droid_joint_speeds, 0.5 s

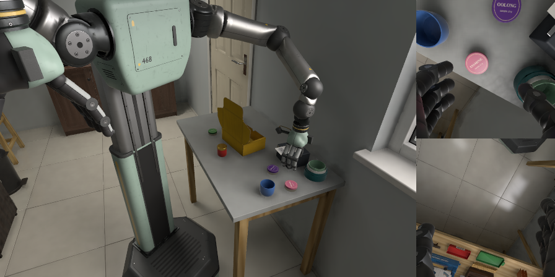R joints -4 132 15 110 -82 42 30, 412 -440 606, 0 0 -100, 0 100 0, 126, tips 0 -75 145, 23 74 147, 0 74 147, -23 74 147. L joints 66 55 -96 89 -63 -13 31, 484 357 140, 0 0 -100, 2 100 0, 80, tips 0 51 145, 23 -48 147, 0 -47 147, -23 -48 147. Torso joints 907. Base. Camera 770 -519 788, -56 64 -53, 77 64 -3

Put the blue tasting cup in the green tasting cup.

[0.00, 0.00, 0.00, 0.00, 0.00, 0.00, 0.00, 0.00, 0.000, 0.000, 0.000, 0.000, 0.000, 0.000, 0.000, 0.000, 0.000, 0.000, 0.000, 0.000, -0.16, -0.21, 0.01, 0.36, -0.05, -0.33, 0.51, 0.38, 0.000, -0.006, 0.000, 0.000, 0.002, -0.002, 0.000, -0.004, 0.000, 0.000, -0.002, 0.000, -0.001, 0.000, 0.000, 0.000]
